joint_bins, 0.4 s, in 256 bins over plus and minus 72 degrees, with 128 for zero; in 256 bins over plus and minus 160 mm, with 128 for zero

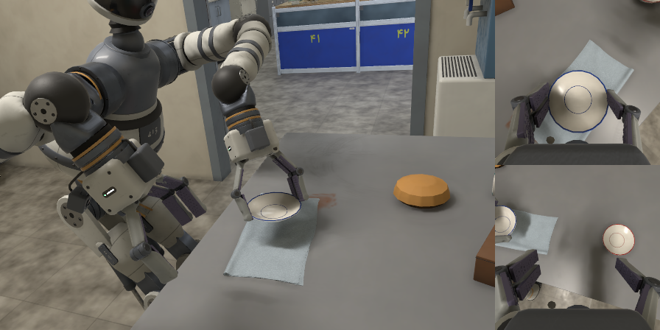R joints 163 93 61 109 -86 -80 1, 425 -431 131, 46 13 -88, 28 -96 0, 120. L joints 129 -12 77 76 -98 -58 48, 465 -202 61, 38 -33 -86, -71 -70 -5, 92. Torso joints 354. Camera 705 -815 446, -38 83 -42, 92 36 -12

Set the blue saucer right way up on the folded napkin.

128 128 128 128 128 128 128 255 127 128 127 128 127 129 129 191 128
